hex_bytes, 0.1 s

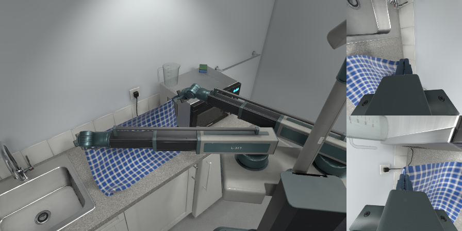R 7 862 1253, -47 65 60, 41 76 -50, 2. L -481 864 866, -47 65 59, -40 -76 52, 2. Camera 2107, 0 62 78, 100 0 0

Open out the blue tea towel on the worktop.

8037FE80B7F97FD804FCE80380181180F7F67FDF05
